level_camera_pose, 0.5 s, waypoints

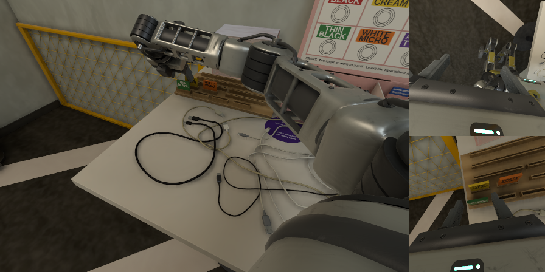R -77 286 620, 27 77 58, 90 1 -43, 61. L -377 -49 -147, 0 100 0, 77 0 64, 110. Base. Head -40 42. Camera 363, 0 67 74, 100 0 0
R481571405527577558590501457061 L406488213500600500577500564110 B500500500 E500500

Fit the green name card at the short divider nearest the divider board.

R481578405528576558590500457021
